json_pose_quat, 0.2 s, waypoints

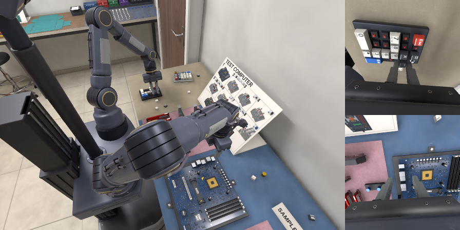R 461 -198 132, 0 0 -100, -2 -100 0, 47. L 346 342 43, 0 -36 -93, 100 -1 0, 18. Base. Camera 189 -512 770, 20 64 -74, 95 -32 -2
{"right": {"position": [0.461, -0.198, 0.132], "rotation": [0.001, -1.000, 0.008, -0.001], "gripper": 0.047}, "left": {"position": [0.346, 0.342, 0.043], "rotation": [0.130, 0.699, 0.691, -0.129], "gripper": 0.018}, "base": [0.000, 0.000, 0.000]}

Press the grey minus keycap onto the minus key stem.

{"left": {"position": [0.347, 0.342, 0.043], "gripper": 0.029}}
